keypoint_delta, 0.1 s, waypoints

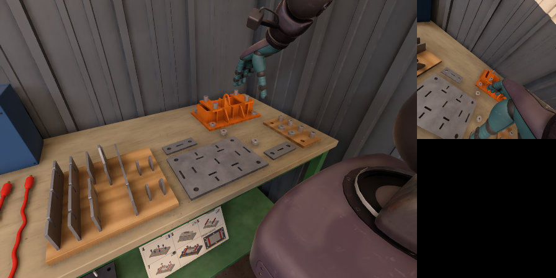R 117 184 530, 0 100 0, -50 0 87, 96, tips 15 -12 123, 21 106 124, 4 106 125, -13 107 122, -28 104 102. Base. Camera 434, 0 56 83, 100 -1 0

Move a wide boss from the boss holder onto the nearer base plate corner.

R500512500500499500500499500 B500501500
